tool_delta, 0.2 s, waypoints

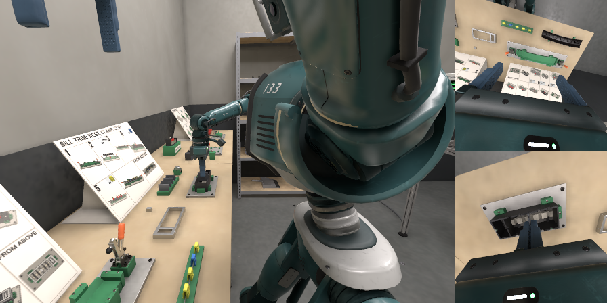R -110 317 822, 0 100 0, -3 0 -100, 2. L -160 -70 261, 0 100 0, -2 0 -100, 110. Base. Camera 386, -1 27 96, 100 2 0

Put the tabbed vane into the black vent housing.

R500500504500500500502 L500500500
